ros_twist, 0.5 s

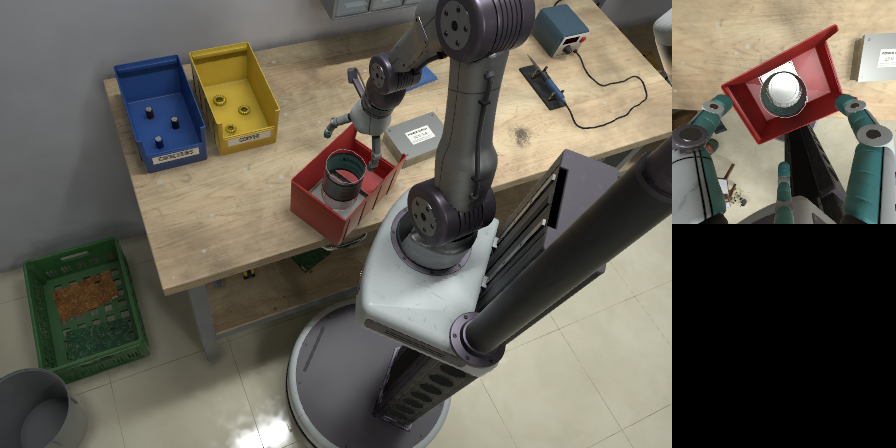R 256 -169 247, 15 -13 -98, -94 -32 -10, 108, tips 0 -61 123, 53 30 123, -53 30 123. Camera 144 508 1052, 8 -51 -86, -92 -37 13

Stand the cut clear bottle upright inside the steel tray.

twist: {linear: {x: -0.007, y: 0.007, z: 0.027}, angular: {x: 0.00, y: 0.00, z: 0.00}}
gripper: {position: 0.108}
thumb: {thumb_x: 0.000, thumb_y: 0.000, thumb_z: 0.000}
index: {index_x: 0.000, index_y: 0.000, index_z: 0.000}
middle: {middle_x: 0.000, middle_y: 0.000, middle_z: 0.000}
